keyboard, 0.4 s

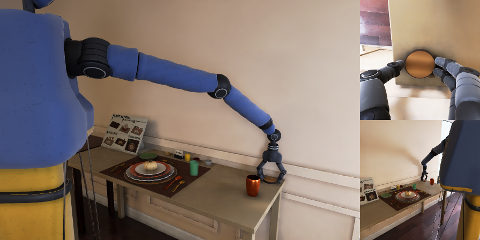R 538 655 1408, -1 100 0, -83 -1 56, 72, tips 0 -49 176, 15 46 178, -15 46 178. Base. Camera 676, 0 21 98, 100 0 0

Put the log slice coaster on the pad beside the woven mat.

> a14 r14 w7 x16 index 0 -2 0
